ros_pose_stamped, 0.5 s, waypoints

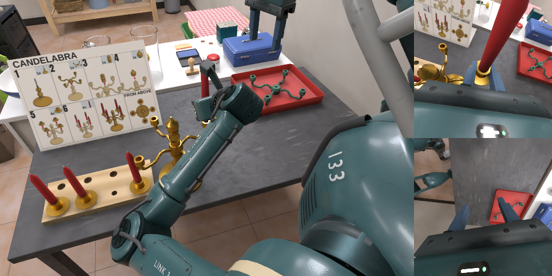R 441 -246 352, 0 0 -100, 99 -12 0, 65. L 477 -71 229, 77 -28 -57, -34 -94 0, 27. Base. Camera 91 284 635, 52 -48 -71, -70 -72 -3
right_pose: {position: {x: 0.4415, y: -0.2455, z: 0.3522}, orientation: {x: 0.750, y: 0.662, z: -0.002, w: 0.000}}
right_gripper: {position: 0.0653}
left_pose: {position: {x: 0.4766, y: -0.0709, z: 0.2294}, orientation: {x: 0.873, y: -0.153, z: 0.456, w: 0.083}}
left_gripper: {position: 0.0269}
base: {forward: 0.0000, left: 0.0000, turn_left: 0.000}

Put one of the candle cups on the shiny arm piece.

right_pose: {position: {x: 0.4414, y: -0.2454, z: 0.3524}, orientation: {x: 0.750, y: 0.662, z: -0.002, w: 0.000}}
left_pose: {position: {x: 0.4794, y: -0.0718, z: 0.2154}, orientation: {x: 0.873, y: -0.153, z: 0.456, w: 0.083}}
left_gripper: {position: 0.0000}
